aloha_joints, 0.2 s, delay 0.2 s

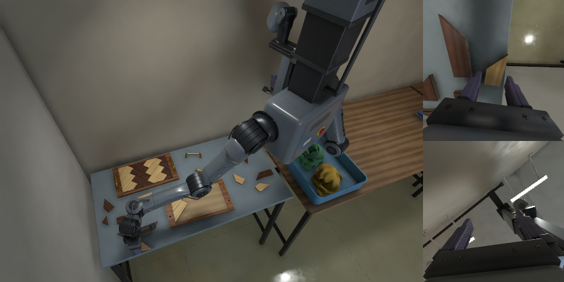R joints -35 7 0 138 -2 66 -1, 267 -230 557, 17 14 98, -8 99 -12, 94. L joints 17 22 67 58 59 -81 -66, 203 720 34, 0 0 -100, -88 47 0, 52. Torso joints 513. Camera -336 798 1305, 48 -46 -75, -66 -75 4
[0.304, 0.389, 1.176, 1.014, 1.024, -1.408, -1.145, 0.56, -0.603, 0.129, 0.008, 2.414, -0.036, 1.157, -0.020, 1.00, 0.513]

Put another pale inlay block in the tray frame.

[0.308, 0.387, 1.181, 1.011, 1.016, -1.398, -1.142, 0.56, -0.603, 0.129, 0.008, 2.414, -0.036, 1.157, -0.020, 1.00, 0.513]
